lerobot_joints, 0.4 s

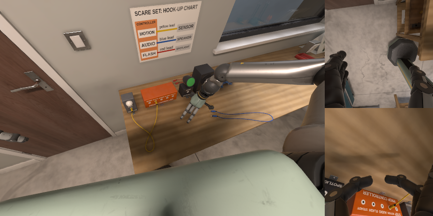R joints 101 59 -122 112 -52 1 -1, 491 -258 70, 11 24 -96, -79 61 6, 21, tips 0 -21 129, 23 103 129, 0 18 130, -23 102 129. L joints 23 130 -14 129 -76 36 -150, 306 468 337, 0 0 -100, 0 -100 0, 126, tips 0 76 145, 23 -74 147, 0 -74 147, -23 -74 147. Torso joints 745. Base. Head -10 55. Camera 124 -12 661, 56 -10 -82, -17 -99 0
{"right_j1.pos": 101.2, "right_j2.pos": 58.5, "right_j3.pos": -122.3, "right_j4.pos": 112.3, "right_j5.pos": -51.9, "right_j6.pos": 0.8, "right_j7.pos": -0.7, "right_grip.pos": 17, "right_thumb_x.pos": 0.0, "right_thumb_y.pos": -20.7, "right_thumb_z.pos": 128.9, "right_index_x.pos": 23.0, "right_index_y.pos": 102.5, "right_index_z.pos": 129.3, "right_middle_x.pos": 0.0, "right_middle_y.pos": 18.3, "right_middle_z.pos": 130.3, "right_ring_x.pos": -23.0, "right_ring_y.pos": 102.1, "right_ring_z.pos": 129.3, "left_j1.pos": 23.3, "left_j2.pos": 129.7, "left_j3.pos": -13.8, "left_j4.pos": 128.6, "left_j5.pos": -75.8, "left_j6.pos": 36.5, "left_j7.pos": -149.8, "left_grip.pos": 100, "left_thumb_x.pos": 0.0, "left_thumb_y.pos": 75.7, "left_thumb_z.pos": 144.9, "left_index_x.pos": 23.0, "left_index_y.pos": -74.1, "left_index_z.pos": 146.5, "left_middle_x.pos": 0.0, "left_middle_y.pos": -74.1, "left_middle_z.pos": 146.5, "left_ring_x.pos": -23.0, "left_ring_y.pos": -74.1, "left_ring_z.pos": 146.5, "t1.pos": 745.2, "forward.pos": 0.0, "left.pos": 0.0, "turn_left.pos": 0.0, "pan.pos": -9.9, "tilt.pos": 55.1}

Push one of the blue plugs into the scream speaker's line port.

{"right_j1.pos": 103.4, "right_j2.pos": 68.8, "right_j3.pos": -124.6, "right_j4.pos": 105.0, "right_j5.pos": -55.5, "right_j6.pos": 9.4, "right_j7.pos": -26.3, "right_grip.pos": 17, "right_thumb_x.pos": 0.0, "right_thumb_y.pos": -20.5, "right_thumb_z.pos": 129.0, "right_index_x.pos": 23.0, "right_index_y.pos": 102.1, "right_index_z.pos": 129.3, "right_middle_x.pos": 0.0, "right_middle_y.pos": 18.2, "right_middle_z.pos": 130.4, "right_ring_x.pos": -23.0, "right_ring_y.pos": 102.4, "right_ring_z.pos": 129.1, "left_j1.pos": 23.2, "left_j2.pos": 129.6, "left_j3.pos": -13.7, "left_j4.pos": 128.6, "left_j5.pos": -75.8, "left_j6.pos": 36.4, "left_j7.pos": -149.7, "left_grip.pos": 100, "left_thumb_x.pos": 0.0, "left_thumb_y.pos": 75.7, "left_thumb_z.pos": 144.9, "left_index_x.pos": 23.0, "left_index_y.pos": -74.1, "left_index_z.pos": 146.5, "left_middle_x.pos": 0.0, "left_middle_y.pos": -74.1, "left_middle_z.pos": 146.5, "left_ring_x.pos": -23.0, "left_ring_y.pos": -74.1, "left_ring_z.pos": 146.5, "t1.pos": 745.3, "forward.pos": 0.0, "left.pos": 0.0, "turn_left.pos": 0.0, "pan.pos": -9.8, "tilt.pos": 55.1}
